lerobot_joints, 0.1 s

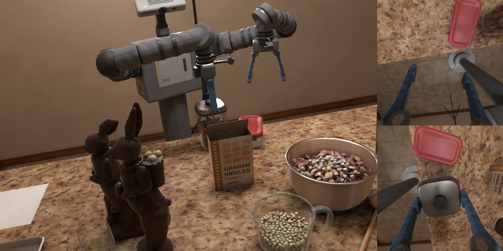R joints 108 19 -89 93 -113 118 -42, 494 -20 180, 0 0 -100, 98 -21 0, 105. L joints 106 55 -82 111 -123 135 -27, 453 270 200, 0 0 -100, -58 -81 0, 124. Camera 1528 -511 645, -84 32 -43, 41 90 -13
{"right_j1.pos": 107.6, "right_j2.pos": 19.1, "right_j3.pos": -89.1, "right_j4.pos": 93.2, "right_j5.pos": -112.5, "right_j6.pos": 117.5, "right_j7.pos": -42.4, "right_grip.pos": 85, "left_j1.pos": 106.1, "left_j2.pos": 55.4, "left_j3.pos": -82.2, "left_j4.pos": 111.2, "left_j5.pos": -123.4, "left_j6.pos": 134.8, "left_j7.pos": -27.2, "left_grip.pos": 100}

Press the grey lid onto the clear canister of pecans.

{"right_j1.pos": 106.9, "right_j2.pos": 19.2, "right_j3.pos": -89.3, "right_j4.pos": 93.4, "right_j5.pos": -112.8, "right_j6.pos": 116.9, "right_j7.pos": -42.0, "right_grip.pos": 100, "left_j1.pos": 106.1, "left_j2.pos": 55.5, "left_j3.pos": -82.2, "left_j4.pos": 111.2, "left_j5.pos": -123.4, "left_j6.pos": 134.8, "left_j7.pos": -27.2, "left_grip.pos": 100}
